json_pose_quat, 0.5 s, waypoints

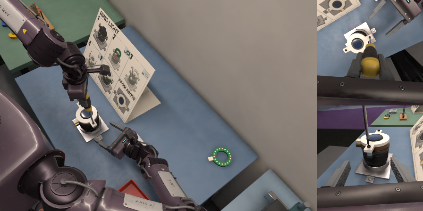R 329 -37 974, -8 97 -22, 100 8 0, 80. L 321 21 1157, 0 0 -100, -73 -68 0, 28. Base. Camera 73 -474 1937, 43 32 -85, 64 -77 4
{"right": {"position": [0.329, -0.037, 0.974], "rotation": [0.460, -0.528, -0.573, -0.424], "gripper": 0.080}, "left": {"position": [0.321, 0.021, 1.157], "rotation": [0.000, 0.917, -0.399, 0.003], "gripper": 0.028}, "base": [0.000, 0.000, 0.000]}

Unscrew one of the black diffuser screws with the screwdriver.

{"left": {"position": [0.322, 0.021, 1.156], "rotation": [0.001, 0.610, -0.792, 0.000], "gripper": 0.000}}
